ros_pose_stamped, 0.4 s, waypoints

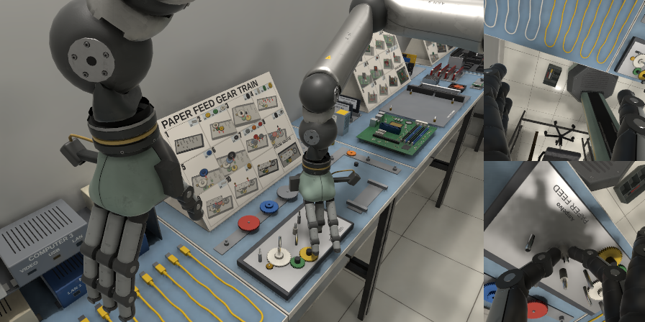R 410 -55 848, -6 10 -99, -60 79 12, 6, tips 0 -13 145, 23 89 140, 0 11 147, -23 87 140. L 474 341 1120, 0 0 -100, 0 -100 0, 126, tips 0 76 145, 23 -74 147, 0 -74 147, -23 -74 147. Base. Camera 233 533 1426, 44 -71 -55, -87 -49 -5
right_pose: {position: {x: 0.4100, y: -0.0550, z: 0.8484}, orientation: {x: 0.318, y: -0.946, z: -0.057, w: 0.013}}
right_gripper: {position: 0.0065}
right_thumb: {thumb_x: 0.0000, thumb_y: -0.0127, thumb_z: 0.1448}
right_index: {index_x: 0.0230, index_y: 0.0892, index_z: 0.1398}
right_middle: {middle_x: 0.0000, middle_y: 0.0115, middle_z: 0.1468}
right_ring: {ring_x: -0.0230, ring_y: 0.0866, ring_z: 0.1404}
left_pose: {position: {x: 0.4741, y: 0.3410, z: 1.1203}, orientation: {x: 1.000, y: 0.000, z: -0.001, w: 0.001}}
left_gripper: {position: 0.1261}
left_thumb: {thumb_x: 0.0000, thumb_y: 0.0757, thumb_z: 0.1449}
left_index: {index_x: 0.0230, index_y: -0.0741, index_z: 0.1465}
left_middle: {middle_x: 0.0000, middle_y: -0.0741, middle_z: 0.1465}
left_ring: {ring_x: -0.0230, ring_y: -0.0741, ring_z: 0.1465}
base: {forward: 0.0000, left: 0.0000, turn_left: 0.000}

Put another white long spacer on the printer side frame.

right_pose: {position: {x: 0.4093, y: -0.0546, z: 0.8460}, orientation: {x: 0.318, y: -0.946, z: -0.057, w: 0.012}}
right_gripper: {position: 0.0000}
right_thumb: {thumb_x: 0.0000, thumb_y: -0.0077, thumb_z: 0.1431}
right_index: {index_x: 0.0230, index_y: 0.0931, index_z: 0.1369}
right_middle: {middle_x: 0.0000, middle_y: 0.0037, middle_z: 0.1440}
right_ring: {ring_x: -0.0230, ring_y: 0.0867, ring_z: 0.1403}
left_pose: {position: {x: 0.4741, y: 0.3413, z: 1.1205}, orientation: {x: 1.000, y: 0.000, z: -0.001, w: 0.000}}
base: {forward: 0.0000, left: -0.0001, turn_left: 0.000}
